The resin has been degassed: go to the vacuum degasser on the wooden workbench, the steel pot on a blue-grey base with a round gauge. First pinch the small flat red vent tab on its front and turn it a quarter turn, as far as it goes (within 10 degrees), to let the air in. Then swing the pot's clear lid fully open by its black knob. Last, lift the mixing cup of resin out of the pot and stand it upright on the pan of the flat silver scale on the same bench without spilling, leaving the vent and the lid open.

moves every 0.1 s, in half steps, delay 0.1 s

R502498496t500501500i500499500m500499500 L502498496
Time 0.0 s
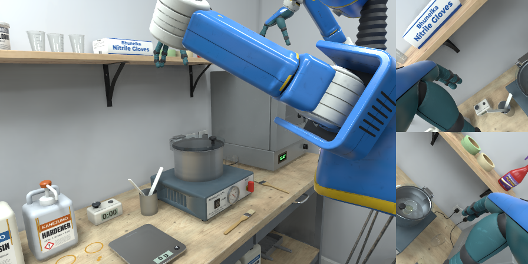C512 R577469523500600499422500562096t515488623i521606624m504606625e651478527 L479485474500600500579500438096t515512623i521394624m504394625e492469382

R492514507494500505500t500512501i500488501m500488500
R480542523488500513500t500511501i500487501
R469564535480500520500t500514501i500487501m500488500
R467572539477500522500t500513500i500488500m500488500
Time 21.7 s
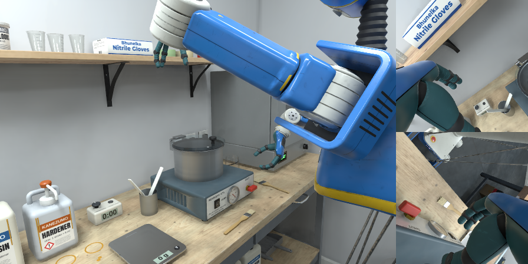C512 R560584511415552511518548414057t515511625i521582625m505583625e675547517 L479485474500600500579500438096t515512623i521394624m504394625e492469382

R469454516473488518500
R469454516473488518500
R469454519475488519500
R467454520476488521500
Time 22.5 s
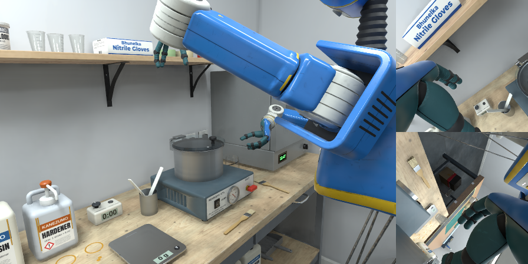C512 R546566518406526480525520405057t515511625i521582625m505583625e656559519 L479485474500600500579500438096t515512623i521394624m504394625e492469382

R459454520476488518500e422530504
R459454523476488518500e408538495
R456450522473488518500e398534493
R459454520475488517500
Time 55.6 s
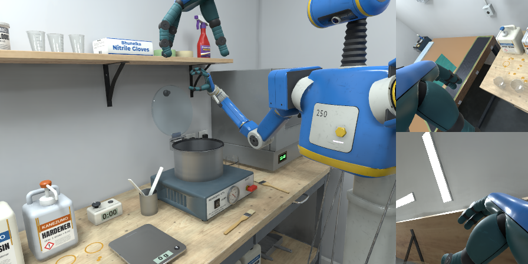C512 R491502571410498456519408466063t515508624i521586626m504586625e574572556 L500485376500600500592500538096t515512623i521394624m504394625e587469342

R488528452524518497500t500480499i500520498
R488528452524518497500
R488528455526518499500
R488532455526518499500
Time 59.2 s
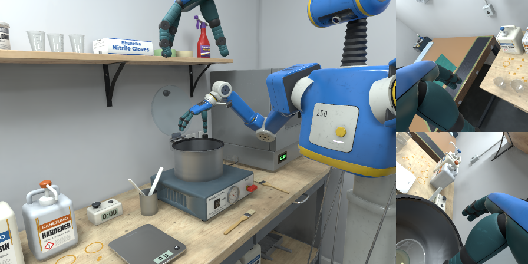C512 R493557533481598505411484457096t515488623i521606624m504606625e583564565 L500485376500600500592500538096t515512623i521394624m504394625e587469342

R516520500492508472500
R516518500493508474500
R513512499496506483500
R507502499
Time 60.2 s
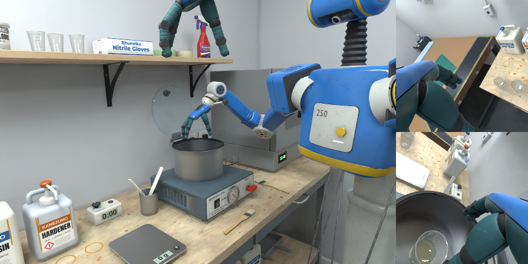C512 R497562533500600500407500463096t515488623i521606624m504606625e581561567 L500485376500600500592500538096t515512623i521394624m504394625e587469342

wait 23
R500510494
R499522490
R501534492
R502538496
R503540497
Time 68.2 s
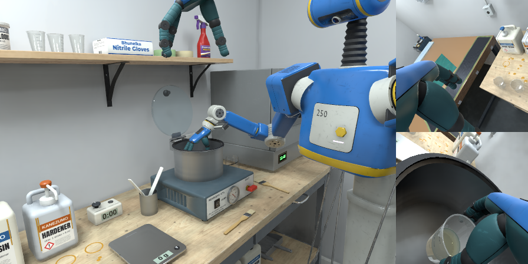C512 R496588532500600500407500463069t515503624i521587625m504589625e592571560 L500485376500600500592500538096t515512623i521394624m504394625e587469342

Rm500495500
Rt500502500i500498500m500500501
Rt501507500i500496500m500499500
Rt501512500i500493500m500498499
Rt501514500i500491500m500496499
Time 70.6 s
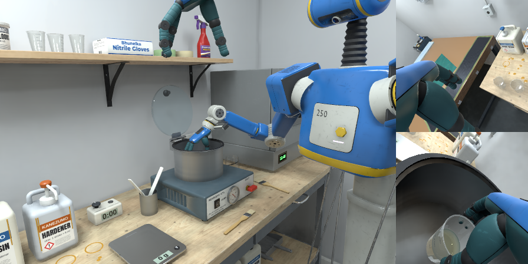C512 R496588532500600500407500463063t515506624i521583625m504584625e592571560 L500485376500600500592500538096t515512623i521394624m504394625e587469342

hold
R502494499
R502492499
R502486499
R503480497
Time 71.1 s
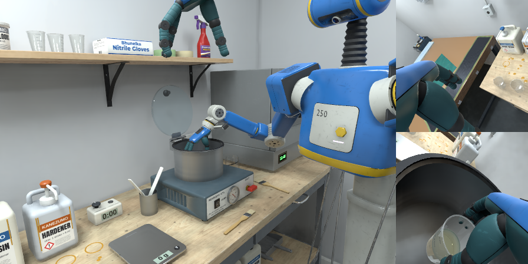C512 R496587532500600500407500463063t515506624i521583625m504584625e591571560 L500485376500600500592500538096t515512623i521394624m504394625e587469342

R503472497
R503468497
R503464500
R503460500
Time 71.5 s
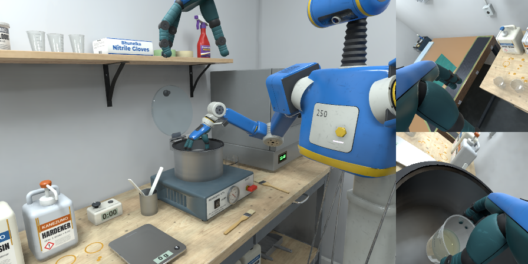C512 R496582532500600500407500463063t515506624i521583625m504584625e589569561 L500485376500600500592500538096t515512623i521394624m504394625e587469342

R502456499
R503454497
R503450497
R504448499
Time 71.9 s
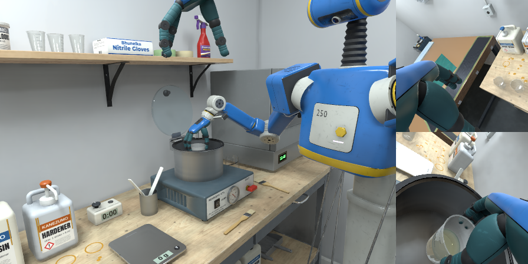C512 R496574532500600500407500463063t515506624i521583625m504584625e586566564 L500485376500600500592500538096t515512623i521394624m504394625e587469342

R504448499
R504448499
R503448500
R502448499
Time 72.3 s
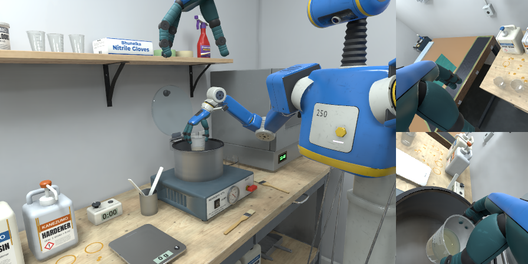C512 R496565532500600500407500463063t515506624i521583625m504584625e581562566 L500485376500600500592500538096t515512623i521394624m504394625e587469342

R504448499
R504452499
R504454499
R504458499
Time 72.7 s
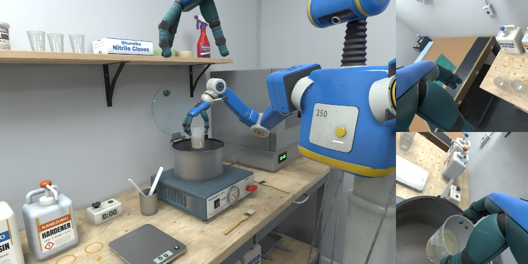C512 R496555532500600500407500463063t515506624i521583625m504584625e576558568 L500485376500600500592500538096t515512623i521394624m504394625e587469342

R503462497
R502466499
R502472499
R503476500
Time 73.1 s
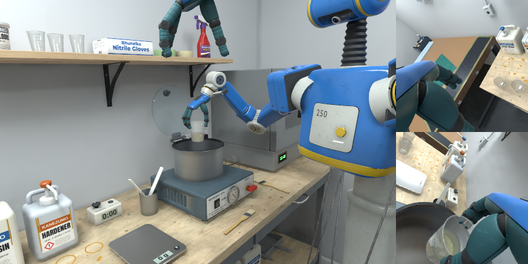C512 R496549532500600500407500463063t515506624i521583625m504584625e573554569 L500485376500600500592500538096t515512623i521394624m504394625e587469342

R504482499
R504488499
hold
hold
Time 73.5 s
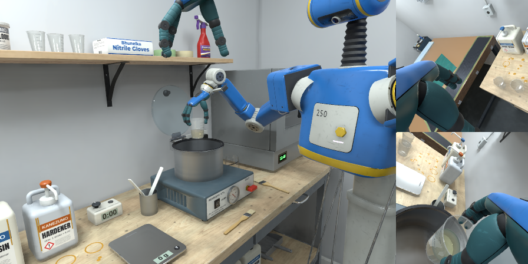C512 R496547532500600500407500463063t515506624i521583625m504584625e572553570 L500485376500600500592500538096t515512623i521394624m504394625e587469342

hold
R502494493
R499494487
R496494480
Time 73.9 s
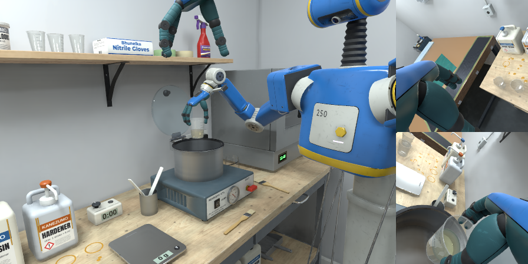C512 R496547531500600500407500463063t515506624i521583625m504584625e571553570 L500485376500600500592500538096t515512623i521394624m504394625e587469342

R493496477
R489496469
R488494462
R485494455
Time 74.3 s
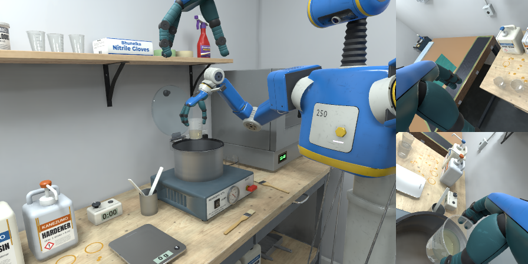C512 R493546525500600500407500463063t515506624i521583625m504584625e568551569 L500485376500600500592500538096t515512623i521394624m504394625e587469342

R481492448
R479494442e455486488
R477494437498498501500t499513499i500492499
R478496435
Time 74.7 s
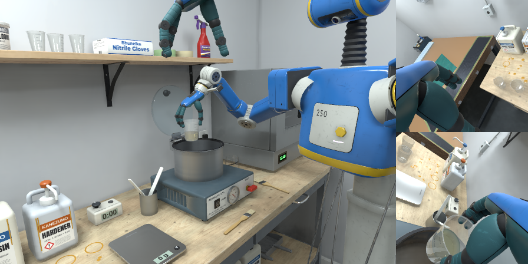C512 R489546515500600500407500463063t515506624i521583625m504584625e559548567 L500485376500600500592500538096t515512623i521394624m504394625e587469342

R478496435
R476498436
R475500434t502513500
R475502434
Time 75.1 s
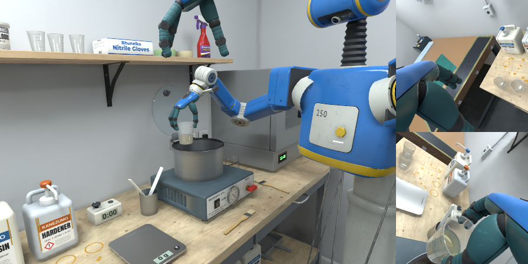C512 R482547500500600500407500462062t514506624i521583625m504584625e550544564 L500485376500600500592500538096t515512623i521394624m504394625e587469342

R475506434
R475508437
R476510439
R477512437
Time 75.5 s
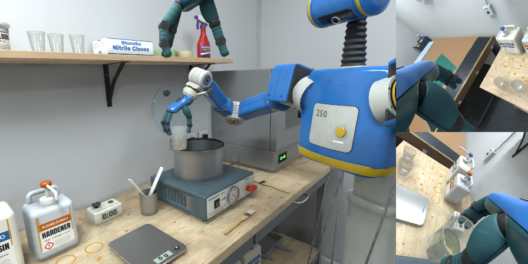C512 R477549490500600500407500462062t514506624i521583625m504584625e541542558 L500485376500600500592500538096t515512623i521394624m504394625e587469342

R476514439
R476516439
R476520439
R476522442
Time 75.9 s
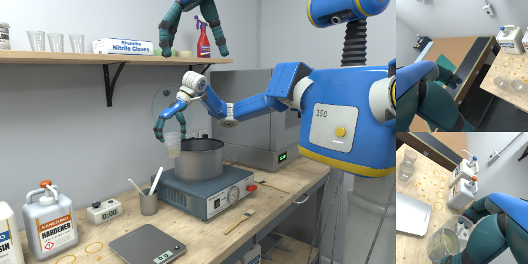C512 R472553477500600500407500462062t514506624i521583625m504584625e533544549 L500485376500600500592500538096t515512623i521394624m504394625e587469342

R476524444
R476526444
R478528447
R478532447
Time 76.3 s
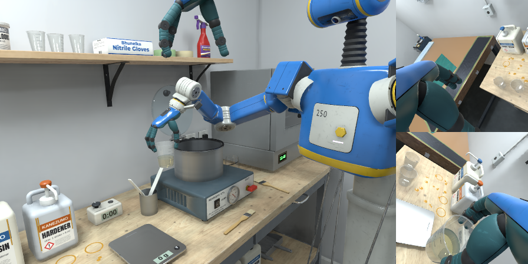C512 R466559466500600500407500462062t514506624i521583625m504584625e528547540 L500485376500600500592500538096t515512623i521394624m504394625e587469342

R477534449
R477536449
R478538450
R479540452
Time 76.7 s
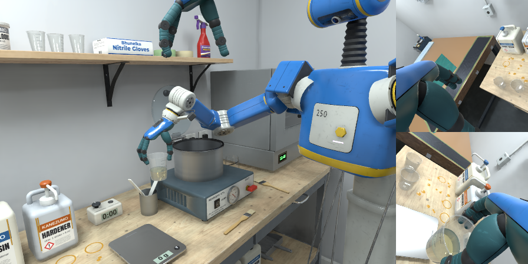C512 R461568455500600500407500462062t514506624i521583625m504584625e524550532 L500485376500600500592500538096t515512623i521394624m504394625e587469342

R480542456
R480544459
R482548460
R483552465
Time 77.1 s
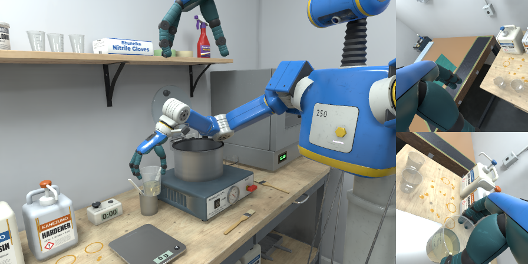C512 R456577448500600500407500462062t514506624i521583625m504584625e523553524 L500485376500600500592500538096t515512623i521394624m504394625e587469342

R484554466
R485556471
R489556475
R496560477
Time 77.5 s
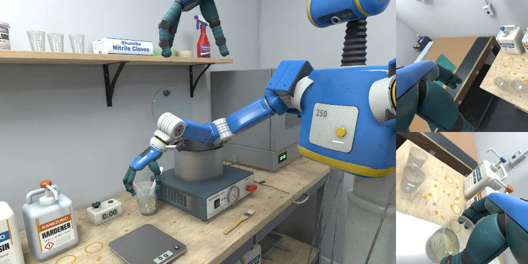C512 R452586443499600500407499463062t515506624i521583625m504584625e523556519 L499485377500600500592500538096t515512623i521394624m504394625e587469342

R503496497500500500500
hold
R503496497500500500500
hold
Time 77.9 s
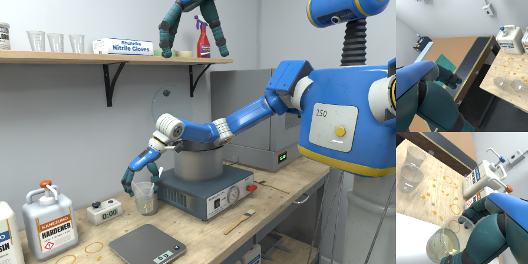C512 R452586444499600500407499463062t515506624i521583625m504584625e523556519 L500485376500600500592500538096t515512623i521394624m504394625e587469342

L503496495
R503496497500500500500
Re494490502
Re492484507
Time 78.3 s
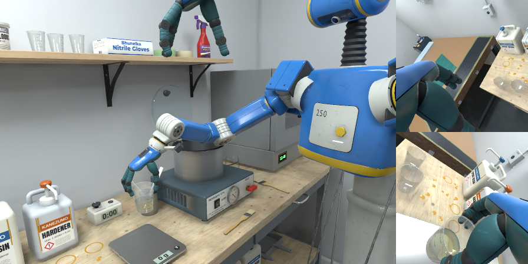C512 R452586443499600500407499463062t515506624i521583625m504584625e523556519 L500485376500600500592500538096t515512623i521394624m504394625e587469342

Re491480508
hold
hold
hold
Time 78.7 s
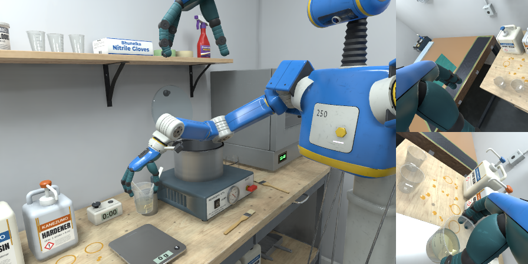C512 R452586443499600500407499463062t515506624i521583625m504584625e522553520 L500485375500600500592500538096t515512623i521394624m504394625e587469342

R503496500
hold
Re489476509
Re480450520
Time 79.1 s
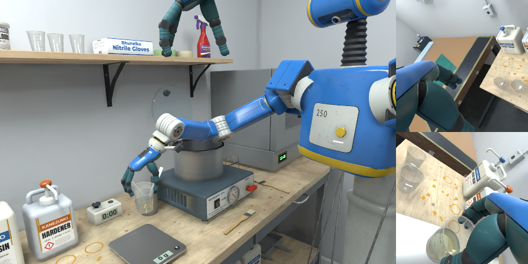C512 R452586443499600500407499463062t515506624i521583625m504584625e521552521 L500485376500600500592500538096t515512623i521394624m504394625e587469342

Re476434524
Re479436518
Re481434514
Re481434509
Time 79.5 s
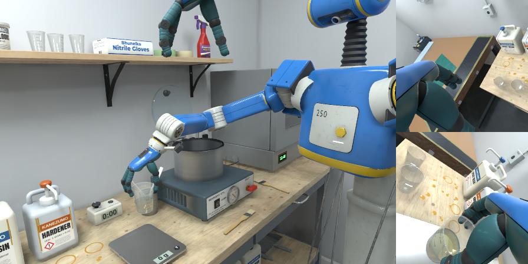C512 R452586443499600500407499463062t515506624i521583625m504584625e517539526 L500485376500600500592500538096t515512623i521394624m504394625e587469342

Re483436504
Re483436499
Re487446498
hold
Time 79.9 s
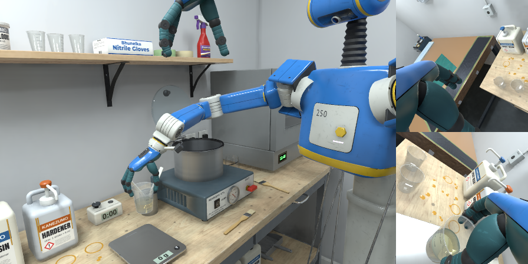C512 R451586443499600500407499463062t515506624i521583625m504584625e514526527 L500485376500600500592500538096t515512623i521394624m504394625e587469342

hold
hold
R503498500
R502504499
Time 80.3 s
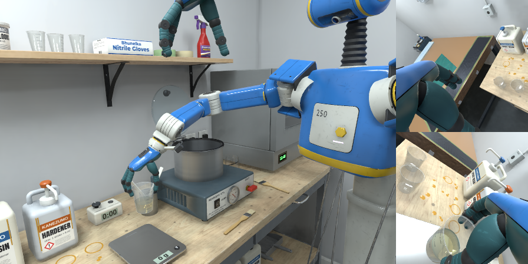C512 R452586443499600500407499463062t515506624i521583625m504584625e514525527 L500485376500600500592500538096t515512623i521394624m504394625e587469342

R502514496
R503522495
R502528493
R501532492500500500500
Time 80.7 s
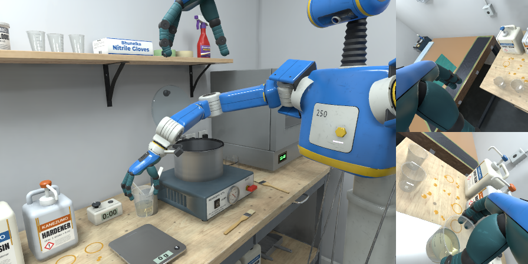C512 R451591442499600500407499463062t515506624i521583625m504584625e514528525 L500485376500600500592500538096t515512623i521394624m504394625e587469342

R501538492
R501542492
R501544492500500500500
R501544492
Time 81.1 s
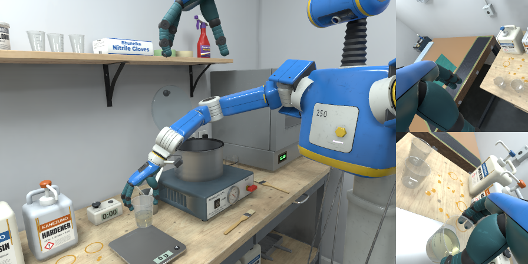C512 R451599441500600500407500463062t515506624i521583625m504584625e514533522 L500485376500600500592500538096t515512623i521394624m504394625e587469342

R501542492e499516480
R502538493500500500500e499516480
R502530493
R503524495499500498500
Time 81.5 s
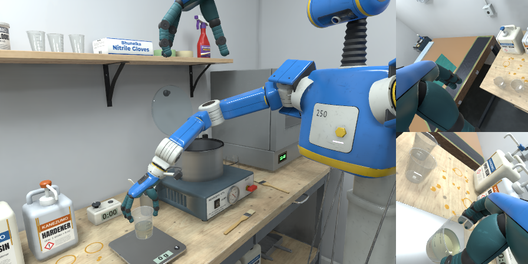C512 R451608439500600500407500463062t515506624i521583625m504584625e514537519 L500485376500600500592500538096t515512623i521394624m504394625e587469342

R502516496
R502508499
hold
R503498500
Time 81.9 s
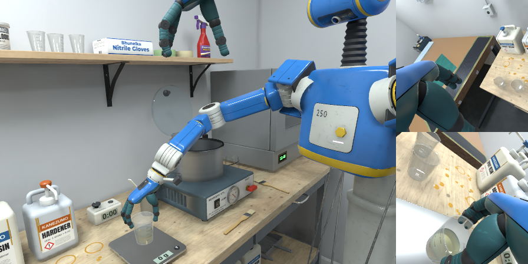C512 R450611439501600500407500463062t515506624i521583625m504584625e514538518 L500485376500600500592500538096t515512623i521394624m504394625e587469342

Rt502513500m500496499
hold
hold
hold
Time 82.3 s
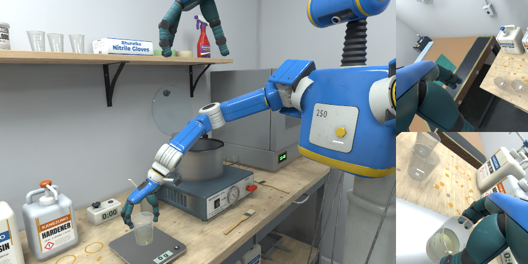C512 R450611439501600499407500463062t516506624i521583625m504584625e514538518 L500485376500600500592500538096t515512623i521394624m504394625e587469342

R503498500
hold
R503500500
R503500500
R503500500
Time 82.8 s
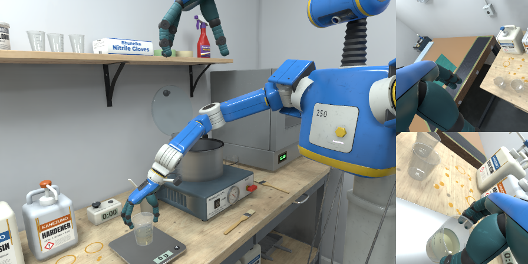C512 R450611439501600499407500463062t516506624i521583625m504584625e514539518 L500485376500600500592500538096t515512623i521394624m504394625e587469342

R503500500
R503500500
R503500500
R503500500
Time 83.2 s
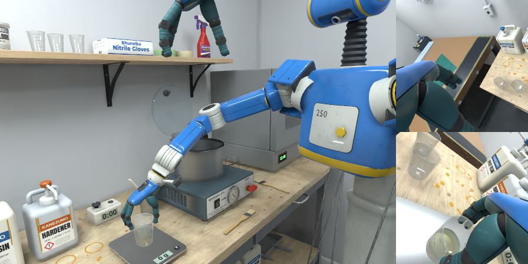C512 R450612439501600499407500463062t516506624i521583625m504584625e515539518 L500485376500600500592500538096t515512623i521394624m504394625e587469342

R503500500t500513500i500492500
R503500500
R503500500
R503500500
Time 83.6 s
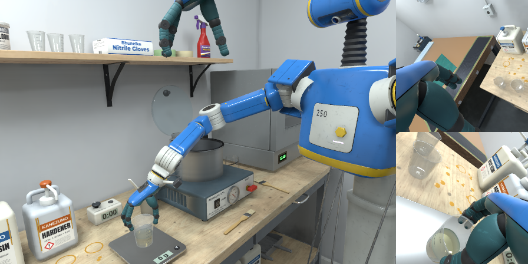C512 R450613439501600499407500463062t515506624i521584625m504584625e515540517 L500485376500600500592500538096t515512623i521394624m504394625e587469342

R503500500
R503500500
R504500502
R504502502
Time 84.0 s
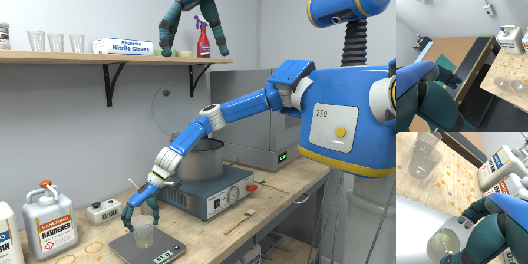C512 R450613439500600499407500463062t515506624i521584625m504584625e515540517 L500485376500600500592500538096t515512623i521394624m504394625e587469342

R503496500
hold
hold
hold
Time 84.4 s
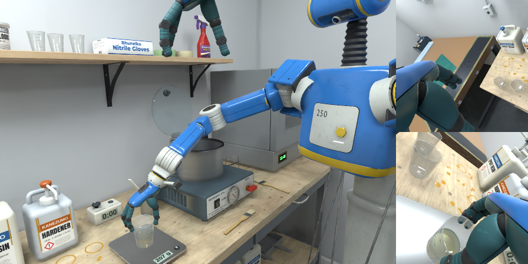C512 R450613439501600499407500463062t515506624i521584625m504584625e515540517 L500485376500600500592500538096t515512623i521394624m504394625e587469342

hold
hold
Rt500512500
R503498500t500506500i500496500m500498500
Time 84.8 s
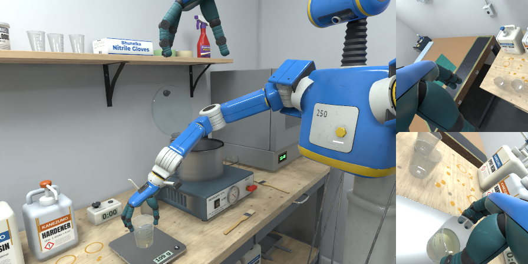C512 R450613439500600499407500463062t515506624i521584625m504584625e515540517 L500485376500600500592500538096t515512623i521394624m504394625e587469342

Rt500499500i500501500m500501500
Rt500498500i500503500m500503500
Rt500496500i500504500m500504500
Rt500489500i500513500m500513500
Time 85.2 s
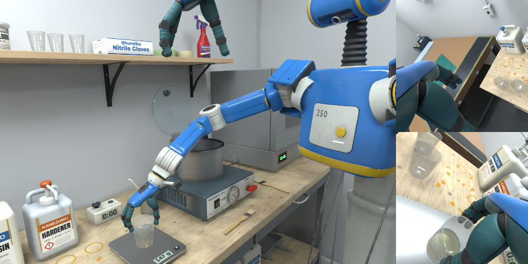C512 R450613439500600499407500463067t515504624i522586625m504586625e515540517 L500485376500600500592500538096t515512623i521394624m504394625e587469342

Rt500482498i500520499m500520500
Rt500486498
Rt500493499m500509500
hold
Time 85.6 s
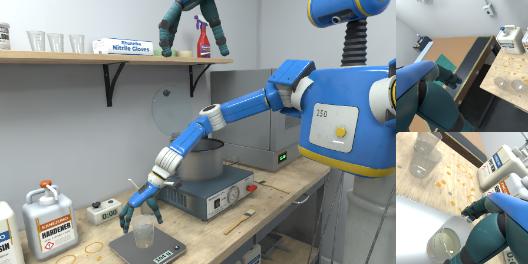C512 R450613439501600499407500463096t515487623i522605624m504606625e515540517 L500485376500600500592500538096t515512623i521394624m504394625e587469342

hold
hold
hold
hold
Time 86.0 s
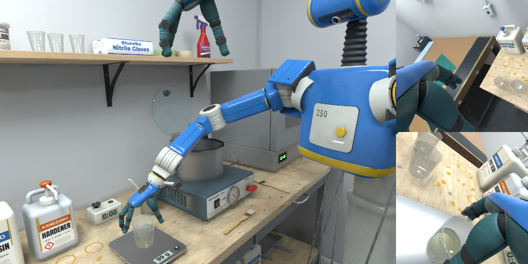C512 R450613439501600499407500463096t515487623i522605625m504607626e515540517 L500485376500600500592500538096t515512623i521394624m504394625e587469342

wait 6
R503492500
R503488500
R503478500
R503472500
R503462500
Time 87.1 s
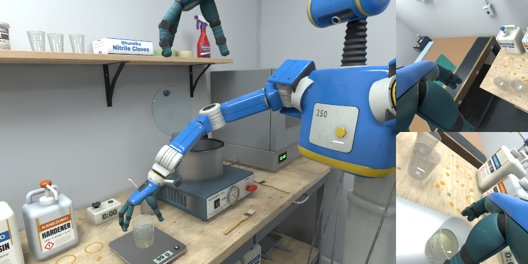C512 R450610439500600499407500463096t515487623i522605625m504607626e514538518 L500485376500600500592500538096t515512623i521394624m504394625e587469342

R503454500
R503446500
R503444497
R506440495
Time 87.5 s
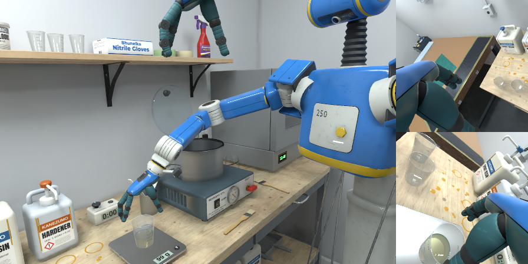C512 R451601439500600499407500463096t515487623i522605625m504607626e514534520 L500485376500600500592500538096t515512623i521394624m504394625e587469342

R509436492
R514434488
R516436488e492468497
R516438488e492466497
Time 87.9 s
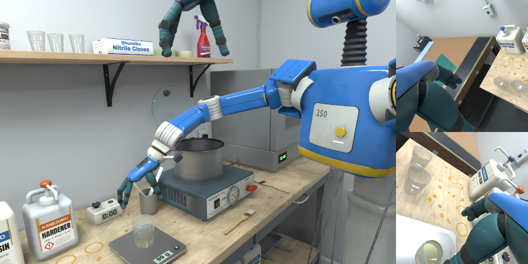C512 R452589437500600499407500463096t515487623i522605625m504607626e513529521 L500485376500600500592500538096t515512623i521394624m504394625e587469342

R516440488
R515446490
R512450490
R511460491
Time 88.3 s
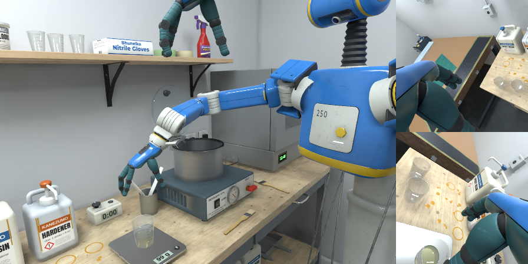C512 R455577434500600499407500463096t515487623i522605625m504607626e512523521 L500485376500600500592500538096t515512623i521394624m504394625e587469342

R509466492
R507474496
R506484498
R504490499
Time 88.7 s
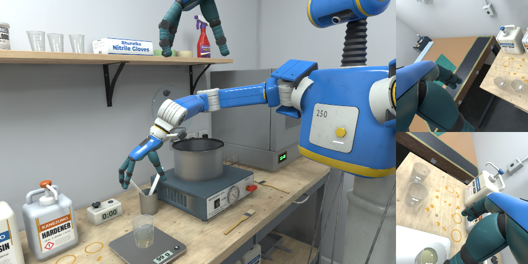C512 R456573433500600499407500463096t515487623i522605625m504607626e511521521 L500485376500600500592500538096t515512623i521394624m504394625e587469342

hold
hold
hold
hold
